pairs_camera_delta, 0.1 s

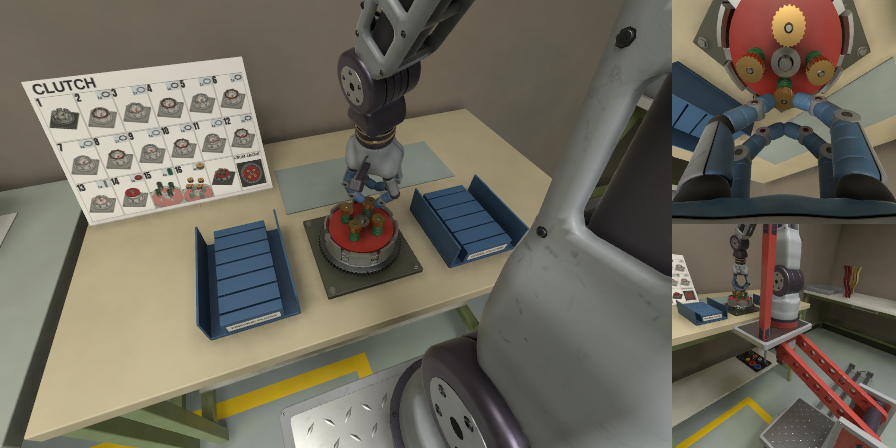R 72 -62 576, 8 48 87, -92 -29 25, 17, tips 18 -16 146, 18 17 146, -18 5 142, -18 -5 142. Base. Head -19 49. Camera 1374, 0 -65 -76

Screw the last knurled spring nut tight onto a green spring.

position x=+6 y=+3 z=-3 rotation rx=+0.0 ry=+17.3 rz=+20.0 grip=-15 thumb thumb_x=+0 thumb_y=+20 thumb_z=-9 index index_x=+0 index_y=-29 index_z=-14 middle middle_x=+0 middle_y=-14 middle_z=-8 ring ring_x=+0 ring_y=+16 ring_z=-9 | base forward=+0 left=+0 turn_left=+0.0
